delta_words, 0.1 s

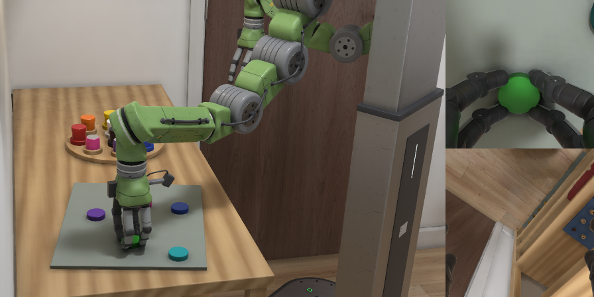R 117 662 2166, 0 100 0, -60 0 -80, 126, tips 18 -74 147, 18 74 147, -18 74 147, -18 -74 147. L -151 779 1354, 0 100 0, 40 0 -92, 18, tips 19 16 146, 18 -18 146, -18 -18 146, -18 16 146. Base. Camera 802, 2 39 92, 100 -5 0

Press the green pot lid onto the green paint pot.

R right 0 tipaway 0 L left 1 up 28 away 12 cw 1 close 16t500477488i500532483m500533483r500469483 B500500500
